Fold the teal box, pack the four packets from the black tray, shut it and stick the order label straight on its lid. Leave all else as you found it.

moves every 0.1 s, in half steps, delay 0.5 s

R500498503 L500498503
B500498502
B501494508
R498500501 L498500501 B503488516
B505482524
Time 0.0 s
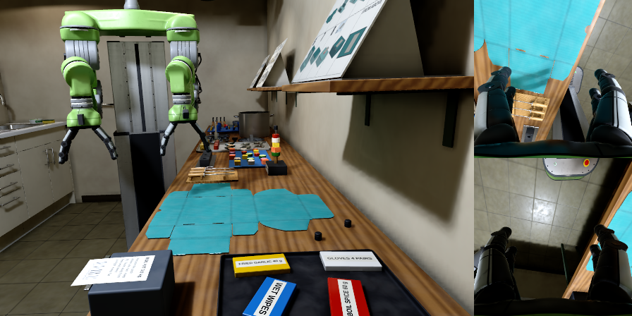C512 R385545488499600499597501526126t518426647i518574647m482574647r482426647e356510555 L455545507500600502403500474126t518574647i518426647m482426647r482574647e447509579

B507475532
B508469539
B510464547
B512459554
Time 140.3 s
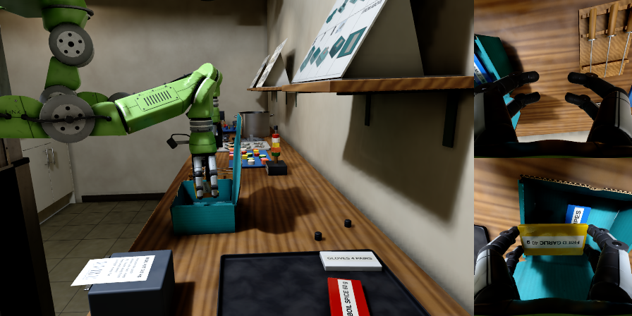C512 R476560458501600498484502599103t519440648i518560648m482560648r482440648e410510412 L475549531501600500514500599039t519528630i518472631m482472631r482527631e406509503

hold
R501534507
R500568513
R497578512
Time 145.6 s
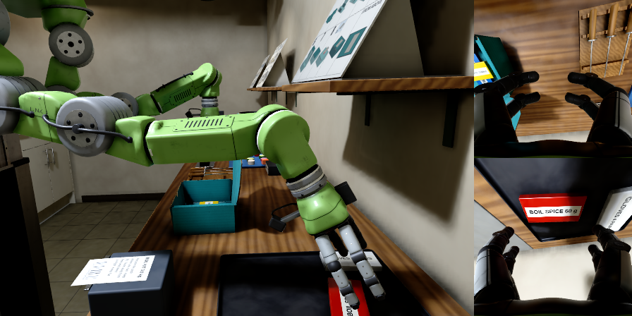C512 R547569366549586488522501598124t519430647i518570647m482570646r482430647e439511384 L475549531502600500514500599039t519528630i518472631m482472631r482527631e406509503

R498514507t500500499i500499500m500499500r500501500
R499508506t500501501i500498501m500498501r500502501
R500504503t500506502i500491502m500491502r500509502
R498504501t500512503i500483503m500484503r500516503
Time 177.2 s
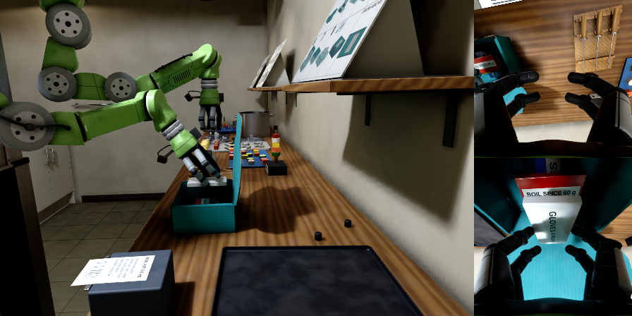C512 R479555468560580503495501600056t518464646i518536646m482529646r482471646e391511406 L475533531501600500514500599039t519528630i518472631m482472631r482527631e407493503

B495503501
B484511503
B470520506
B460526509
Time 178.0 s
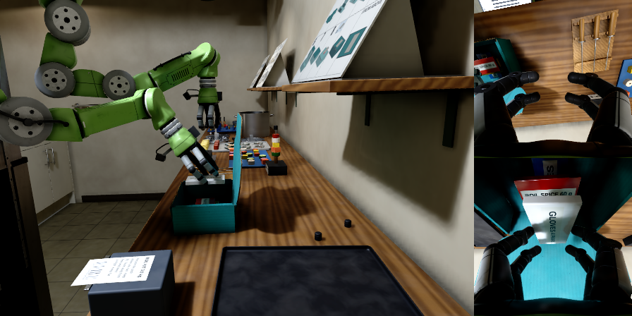C512 R476555470560580503494500600056t518464646i518536646m482529646r482471646e388510407 L472532533501600500514500599039t519528630i518472631m482472631r482527631e403492505

hold
hold
hold
hold
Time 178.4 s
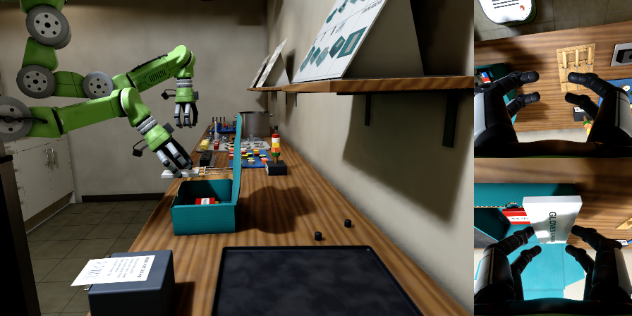C512 R453554488561579504491501600056t518464646i518536646m482529646r482471646e369510421 L447532551502600499511501599039t519528630i518472631m482472631r482527631e381492520

hold
hold
hold
hold
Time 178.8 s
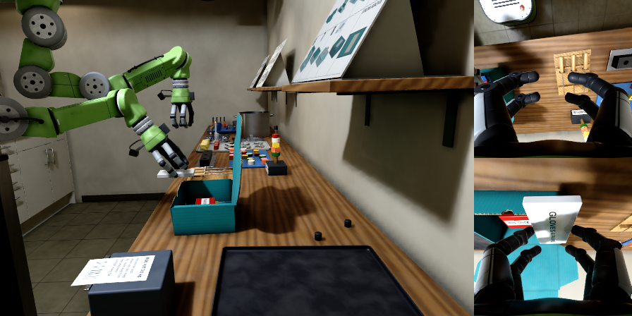C512 R454555487560580505491500600056t518464646i518536646m482529646r482471646e367510422 L447532550501600500511500599039t519528630i518472631m482472631r482527631e379492521

hold
hold
hold
Lt500504505i500495505m500496505r500505505
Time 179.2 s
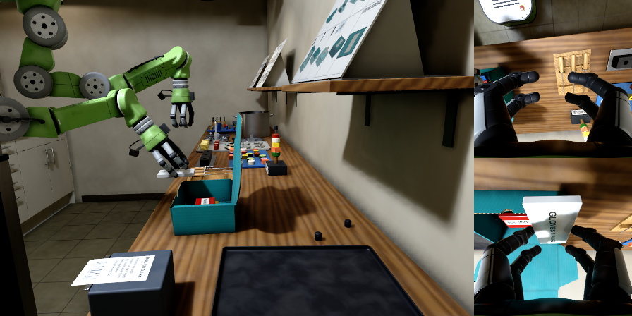C512 R453554489560580505491501600056t518464646i518536646m482529646r482471646e367510423 L446532551502600500511500599039t519528630i518472631m482472631r482527631e379492521

Lt500514512i500482513m500482513r500518513
Lt500529516i500466516m500466516r500534516
Lt500536511i500463510m500463510r500537510
Lt500527504i500477503m500477503r500523503
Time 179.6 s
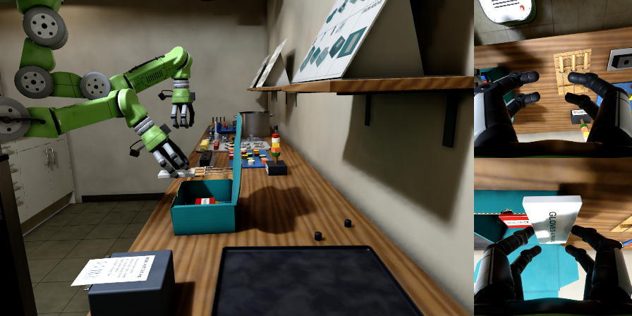C512 R454555488560580505491501600056t518464646i518536646m482529646r482471646e367510423 L447532551501600500511500599039t519528630i518472631m482472631r482527631e379492521

Lt500516499i500487499m500487499r500513499
hold
Lt500504499
Rt500501500i500498500m500499500r500501500
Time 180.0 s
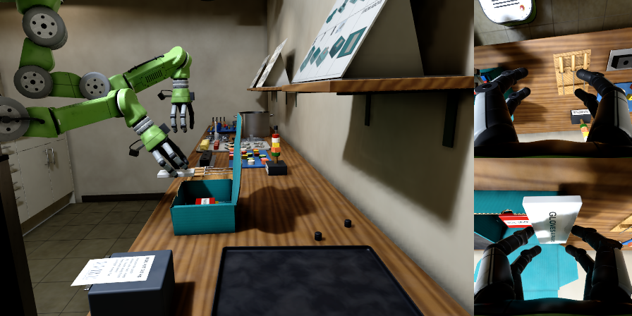C512 R453554488560580505491501600056t518464646i518536646m482529646r482471646e367510423 L447532551502600500511500599089t519551646i518446647m482446646r482554646e379492521

Rt500506499i500491499m500493498r500507498
Rt500511498i500484497m500485496r500515496
Rt500515498i500479496m500482495r500518495
R502500496t500512498i500483497m500489497r500511497
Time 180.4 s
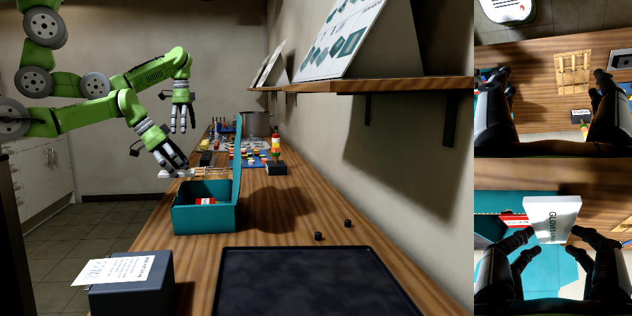C512 R453555488560580505491501600056t518464646i518536646m482529646r482471646e367510423 L447532551501600500511500599126t519573647i518426647m482426646r482574646e379492521

R524500476t500511498i500486497m500498500r500502500
R552500453500502500500t500508499i500489499m500506503r500494503
R572500440500504500500t500506499i500492499m500508503r500492503
R577500439502504499500t500504499i500494499m500508502r500492502
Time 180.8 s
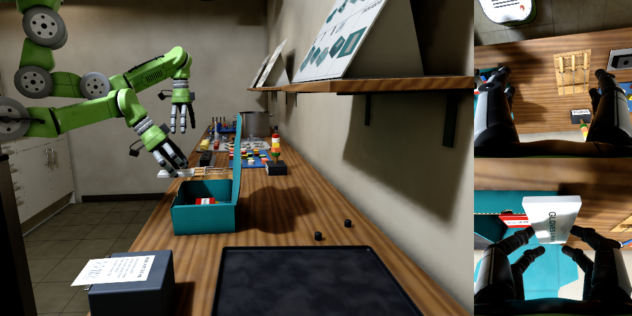C512 R453555488560580505491501600053t518465646i518534646m482519644r482481644e367510423 L447532551501600500511500599126t519574646i518426647m482426646r482574646e379492521

R577502439500504497500i500495499m500506501r500494501
R572510443499504498500t500503500i500496500m500505501r500495501
R552534453i500496500m500504501r500496501
R529558469t500502500i500497500m500503501r500497501
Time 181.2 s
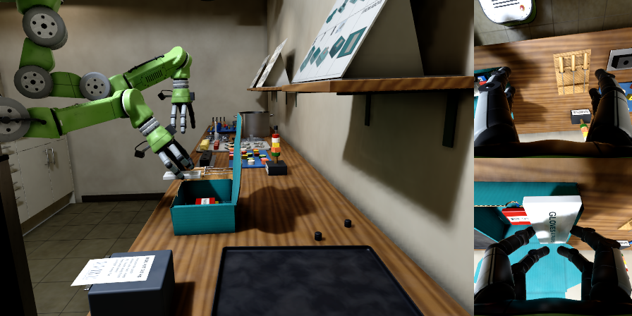C512 R461555482560580504492501600053t518466646i518535646m482516644r482485644e368510422 L447532551502600500511500599126t519574646i518426647m482426646r482574646e379492521

R509566485
R500558497
R497534500m500501500r500499500
R497514500
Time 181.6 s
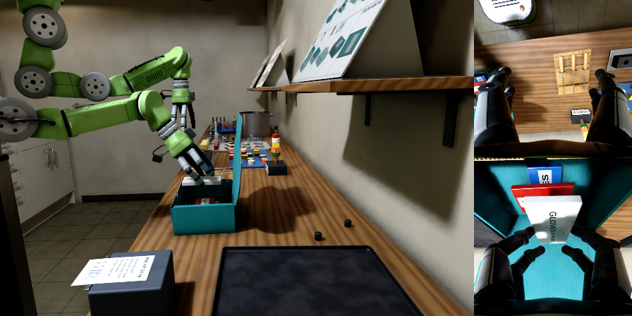C512 R477557470560580503494501600054t518465647i518536647m482523646r482477646e374510422 L447532551502600500511500599126t519574646i518426647m482426646r482574646e379492521

hold
Rt500503500i500495500m500499500r500501500
hold
Rt500501500i500498500m500499500r500501500
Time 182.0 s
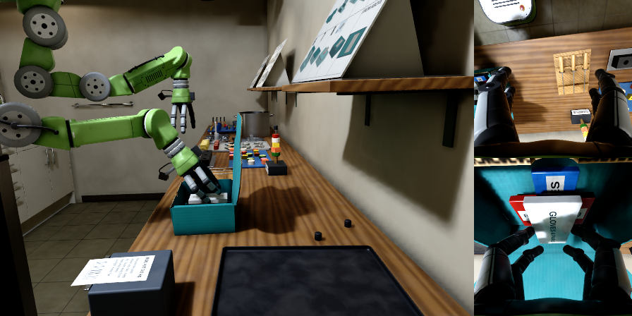C512 R479570468560580502495501600055t518465647i518536647m482525646r482475646e376513422 L447532551502600500511500599126t519574646i518426647m482426646r482574646e379492521

Rt500499500i500501500m500501500r500499500
Ri500502500m500502500r500498500
Rt500498500i500502500m500503500r500497500
Rt500497500i500503500m500504500r500496500
Rt500495500i500505500m500507500r500493500
Rt500490499i500510499m500516500r500483500
Rt500486499i500514499m500520500r500479500
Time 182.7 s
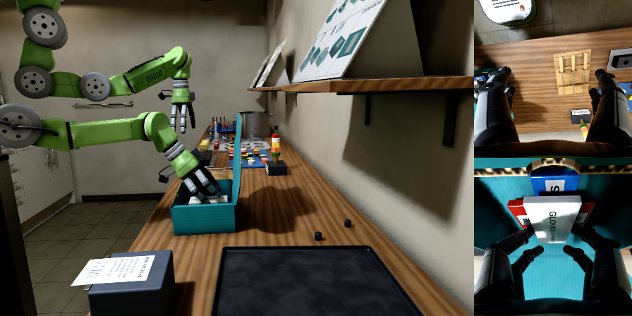C512 R479570468560580502495501600056t518464647i518536647m482525646r482475646e376513422 L447532551501600500511500599126t519574646i518426647m482426646r482574646e379492521

Rt500491500i500510500m500516500
Rt500497500i500504500m500509500
hold
Ri500499500
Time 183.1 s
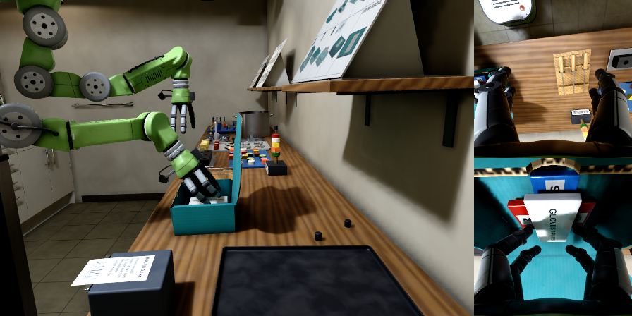C512 R479570468560580502495501600065t518460647i518541647m482531646r482469646e376513422 L447532551501600500511500599126t519574646i518426647m482426646r482574646e379492521

hold
hold
hold
R499456496 L524494478490522487500t500497500i500502500m500503500r500497500
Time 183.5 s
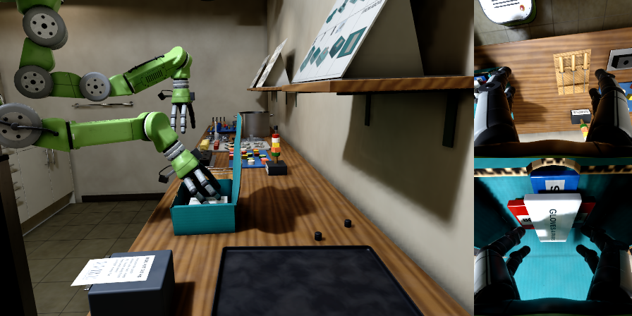C512 R479570468560580502495501600085t518450646i518551647m482549647r482450646e376513422 L447532551501600500511500599126t519574646i518426647m482426646r482574646e379492521

R499414496t500503500i500497500m500498500r500503500 L550492460478542476500t500491500i500508500m500509500r500491500
R500394500500500503500i500495500m500495500r500505500 L563490450475552472500t500488500i500512500m500512500r500488500
R497398505499502508500t500507500i500489500m500489500r500511500 L564490449473552470500t500489500i500511500m500512500r500488500
R487402510500502516500t500503500i500497500m500496500r500504500 L566490448472554468500t500492500i500511500m500512500r500488500
R479406512499500521500t500505500i500494500m500494500r500507500 L565492450472554468500t500494500i500511500m500511500r500489500
R476408512499500524500t500508500i500491500m500491500r500510500 L564494452473552470500t500495500i500511500m500512500r500488500
R479408512500500526500t500511500i500488500m500488500r500512500 L562496453472552468500t500494500i500511500m500511500r500489500
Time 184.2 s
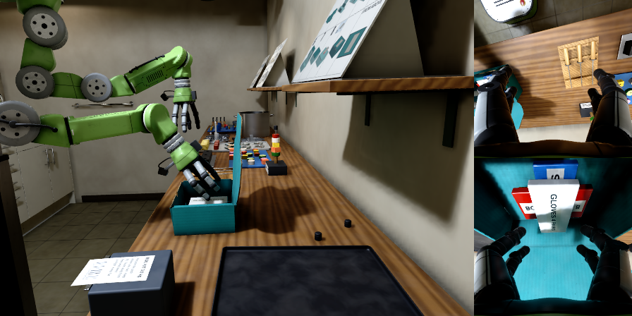C512 R479562467561579503494501600083t518450646i518550647m482549647r482450646e376511422 L452531547508599492525506597125t519570647i518429647m482430647r482570647e380493521

R489410512499500524500t500512500i500488500m500488500r500512500 L563494450472552468500t500493500i500511500m500512500r500488500
R500414513499500521500t500512500i500488500m500488500r500512500 L564492449474552467500t500492500i500511500m500511500r500489500
R518418516500500516500t500512500i500488500m500488500r500512500 L566490448474552467500t500491500i500511500m500512500r500488500
R538424518500500510500t500512500i500488500m500488500r500512500 L567492449472552468500t500491500i500512500m500512500r500489500
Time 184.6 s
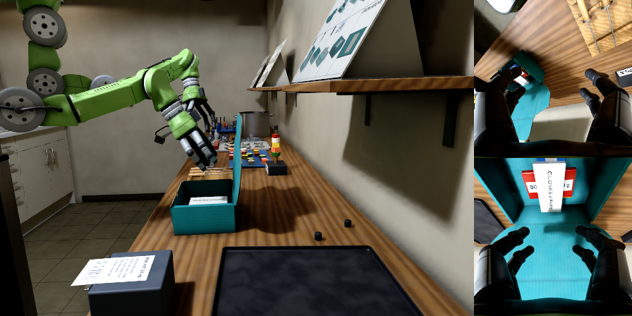C512 R477542469553585502495501600071t518456646i518543647m482542647r482458646e379504424 L466530536520592468561514578097t519558647i518444647m482446647r482554647e387495525

R560432521500502503500t500512500i500488500m500489500r500511500 L565492450473550470500t500491500i500512500m500512500r500488500
R579436522499502496500t500503500i500495499m500495499r500504499 L562492453476548470500t500490500i500511500m500505500r500495500
R589440521501500492500t500501500i500498500m500498500r500501500 L539492466484532480500t500488500i500506500m500505500r500495500
R591444517501498489500t500505500i500495500m500495500r500504500 L513492484t500488500i500504500r500497500
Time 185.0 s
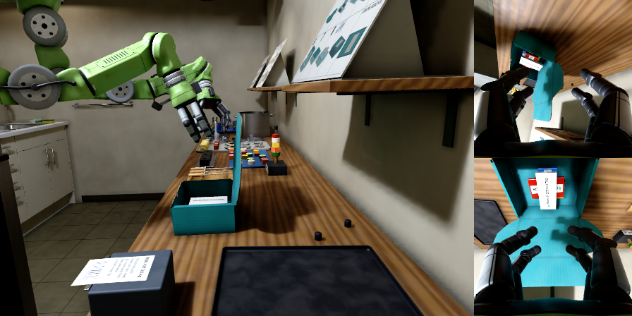C512 R475523473538592502495500600038t518473647i518527647m482526647r482474646e390489431 L481529524520577440590509542072t519548647i518459647m482461647r482539647e401493530

R560460508503500490500t500505500 Lt500497499i500506498m500506499r500494499
R520480502t500505500i500495500m500495500r500505500 Lt500491497i500517495m500517495r500483495
Rt500505500i500494500m500495500r500505500 Lt500498500i500502500m500502500r500498500
Rt500505500i500495500m500495500r500505500 Lt500491499i500507498m500508498r500492498
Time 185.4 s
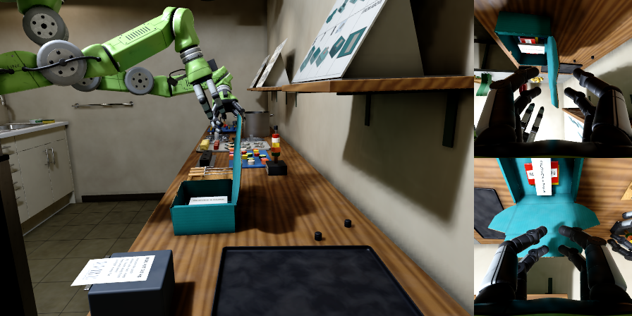C512 R486511477536593501496501600016t518484647i518516647m482515647r482485646e401479436 L492528516510563423599496510050t519537647i518472647m482472647r482528647e414487534

Rt500505500i500494500m500494500r500505500 Lt500501501i500491502m500491502r500508502
Ri500498500m500498500r500503500
R500502497t500506497i500491496m500491496r500508496
R500502497t500511495i500483492m500483492r500516493 Lm500497501
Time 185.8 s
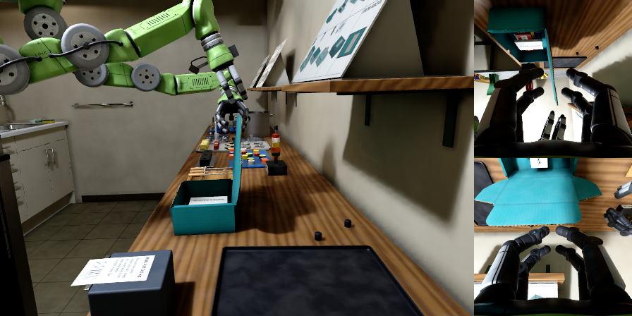C512 R500503479540591501496501600007t518488647i518512647m482511647r482488646e410472440 L494527514508560421600493505030t519527646i518481645m482480645r482520645e417485534

Rt500514493i500478489m500479489r500521490
Ri500479489r500520490
Ri500480489
hold
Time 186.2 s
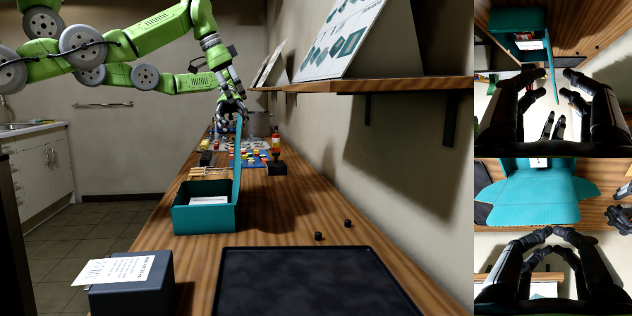C512 R500503480541591502495500600000t518493647i518507647m482507647r482493647e410472440 L494527514508560421600493505030t519524646i518477646m482477646r482522646e417485534

R507500499t500519489i500472483m500473483r500527483 L499508486t500499500i500502500m500503499r500498500
R530502502500498497500t500524485i500466476m500466476r500533477 L499530460t500495499i500507498m500508498r500493498
R547504504499498496500r500534477 L499546442501498502500t500497500i500503500m500503500r500498500
R552506504499498496500i500465476m500466476 L501546440t500494499i500508498m500508498r500492498
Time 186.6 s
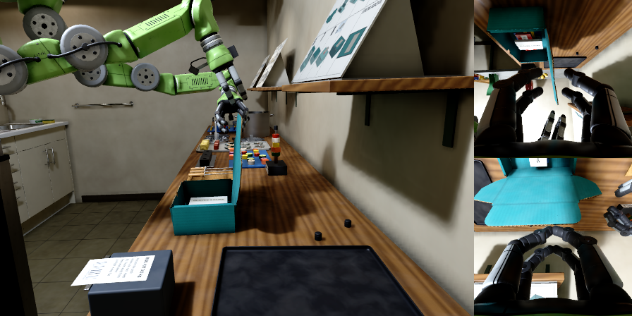C512 R500503480541591502495500600000t518495646i518505647m482505646r482495646e410472440 L494527514509560421600493505033t519525646i518476646m482475647r482524646e417485534

R541514503501498494500 L503538446t500501501i500499501m500499501r500501501
R520526502502500493500r500533477 L504536451t500499500i500501500m500502500r500499500
R501538502501500492500 L502528460t500492498i500511497m500511497r500490497
R493544501 L498512478t500497501i500502501m500503501r500498501
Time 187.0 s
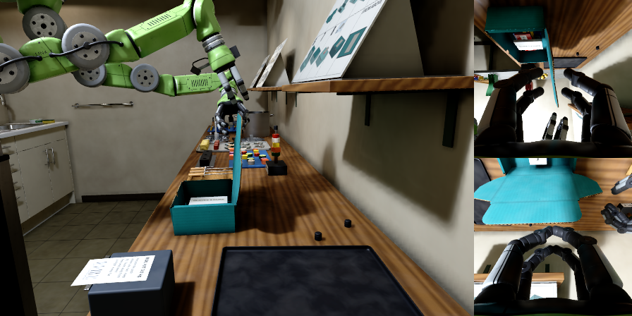C512 R502503480542591502495500600000t518495646i518505646m482505646r482495646e412472441 L494530511508560421600493505029t519523646i518478646m482478646r482522646e417487533

R492538499501500494500 Lt500498501i500501502m500502502r500499502
Lt500498501i500500502m500500502r500500502
R496504498 Lt500496501i500504501m500504501r500497501
Lt500495500i500505500m500505500r500495500
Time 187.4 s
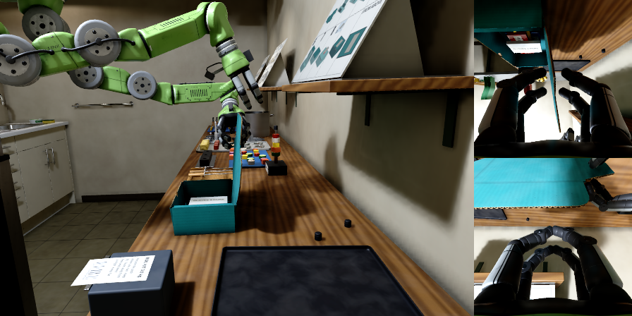C512 R511507481544590502494501600000t518495646i518505646m482505646r482495646e417470442 L496539500508561421600494506023t519520646i518481646m482482646r482519646e416492527

Lt500495500i500505500m500506500r500495500
Lt500494500i500501500m500506500r500495500
L496498498t500495500m500505500r500499500
Lt500498499i500504498m500503498r500496498
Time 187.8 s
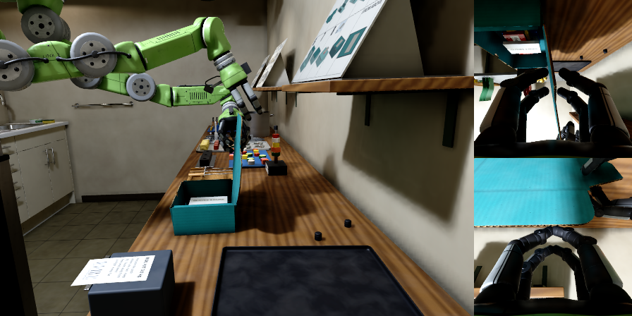C512 R511514482547588502494501600000t518495646i518505646m482505646r482495646e414477442 L496541497509561421600493506014t519515646i518485647m482486647r482515646e416493526

Lt500491495i500518492m500516491r500483492
R496496495 L495496497t500482489i500530483m500528482r500471483
R495496497 Lt500478486i500535478m500533477r500464477
R495496497
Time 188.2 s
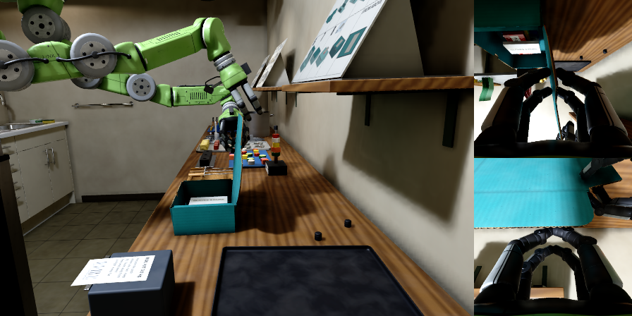C512 R511514482547588502494501600000t518495646i518505646m482505646r482495646e414477442 L496541497509561421600494506004t519509647i518489647m482493647r482511647e416493526

Li500533479r500466478
hold
L496498498
R482504497 L494504499500500497500
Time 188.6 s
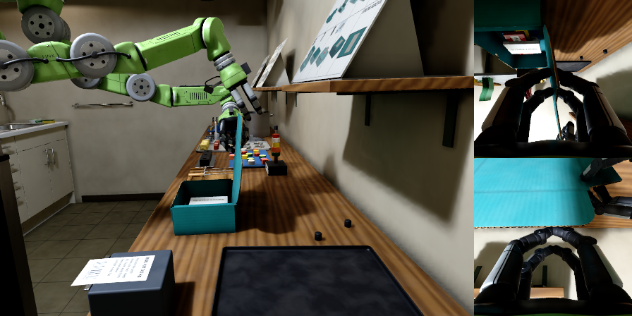C512 R511514482547588502494501600000t518495646i518505646m482505646r482495646e414477441 L496541497509561421600494506000t519505645i518492646m482496646r482509646e416493526

R462508494 L492512499499502493500
R451506493 L492512499
R452498495 L492512499500500497500
R455500495
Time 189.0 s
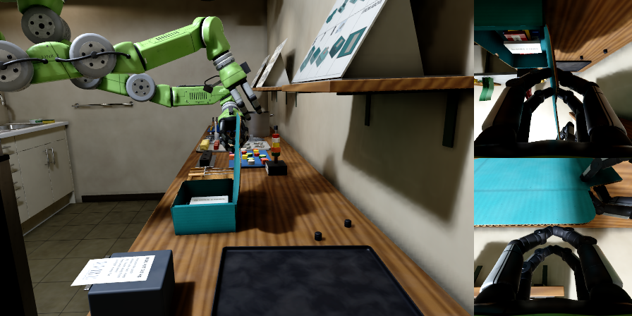C512 R510514482547588502494501600000t518495646i518505646m482505646r482495646e414477441 L496541497509561421600494506000t519505645i518492646m482496645r482508646e416493526

R455506495
R453518496500500500500 L500512500501500502500
R449530497499500496500
R449540497500500487500
